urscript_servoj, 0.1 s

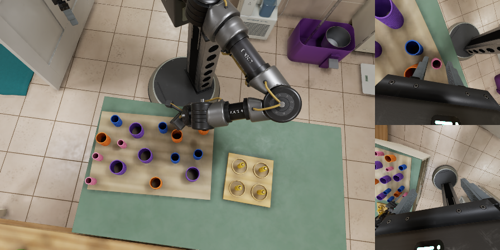R joints 135 -9 -108 86 -67 46 -172, 452 59 428, 0 0 -100, 0 -100 0, 110. L joints 98 105 -128 131 -51 -4 -138, 238 442 95, 16 -36 -92, -91 -41 0, 44. Torso joints 875. Camera 363 748 1101, -14 -25 -96, -91 41 3
servoj([2.3481, -0.1595, -1.8844, 1.4996, -1.1664, 0.7952, -3.0106]) # right
rq_move(0) # right
servoj([1.7147, 1.8362, -2.2407, 2.2811, -0.8921, -0.0752, -2.4020]) # left
rq_move(153) # left
set_torso([0.875])

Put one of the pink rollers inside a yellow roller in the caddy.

servoj([2.3456, -0.1605, -1.8863, 1.4978, -1.1655, 0.7941, -3.0118]) # right
servoj([1.6653, 1.7997, -2.2853, 2.2518, -0.7981, -0.0952, -2.4298]) # left
set_torso([0.876])
